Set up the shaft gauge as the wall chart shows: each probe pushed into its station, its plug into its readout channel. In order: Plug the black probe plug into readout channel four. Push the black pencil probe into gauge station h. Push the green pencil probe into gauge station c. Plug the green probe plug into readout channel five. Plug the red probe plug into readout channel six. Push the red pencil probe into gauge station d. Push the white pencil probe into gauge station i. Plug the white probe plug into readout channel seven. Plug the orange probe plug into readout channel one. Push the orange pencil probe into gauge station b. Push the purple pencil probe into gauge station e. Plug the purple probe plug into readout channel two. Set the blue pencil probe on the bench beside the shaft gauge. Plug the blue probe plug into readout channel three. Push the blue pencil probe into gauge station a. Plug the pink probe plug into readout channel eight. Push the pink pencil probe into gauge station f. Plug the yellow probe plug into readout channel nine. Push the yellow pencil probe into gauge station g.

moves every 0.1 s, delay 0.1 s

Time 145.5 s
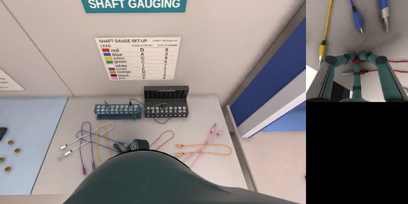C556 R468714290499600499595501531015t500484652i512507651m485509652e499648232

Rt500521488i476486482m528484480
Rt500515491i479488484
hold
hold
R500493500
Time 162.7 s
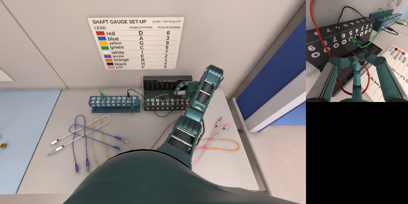C557 R532658372436569534440428534003t500497647i511507652m488507652e528617301

R496515502497488492500
R497520500498492495500
R499518500499496497500
R500513500
R500506500
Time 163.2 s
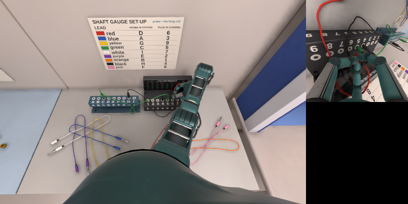C557 R531667373438575523430434528003t500497647i511507652m488507652e526615305

hold
hold
R500500500
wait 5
R500502500500499499500
R500505500
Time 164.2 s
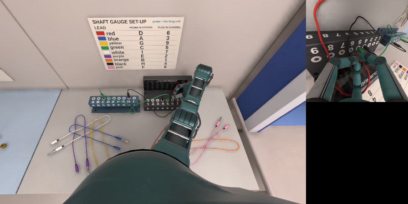C556 R531668373439576523430435528003t500497647i511507652m488507652e525615305

R500506500
R500505500501500500500
R500504500
R500504500
R500504500
